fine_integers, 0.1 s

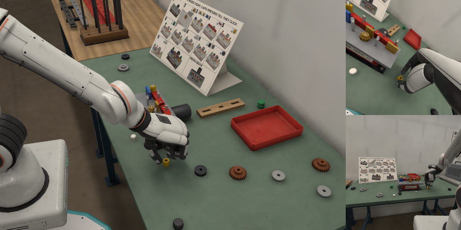R 490 -9 35, 0 0 -100, 98 18 0, 11, tips 22 44 176, 22 91 178, 9 62 105, -14 57 93, -30 55 84. Base. Camera 358 -676 755, 17 75 -64, 98 -22 0
49027,-870,3510,-20101,-24132,22,1136,2172,4360,17620,2181,9056,17759,907,6196,10466,-1420,5693,9330,-2996,5515,8433,0,0,0

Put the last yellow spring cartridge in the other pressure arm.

49048,-941,2565,-20125,-24148,-8,203,2172,5260,17420,2281,8256,17559,907,6196,10066,-1420,5793,8930,-2996,5615,8133,-6,6,0
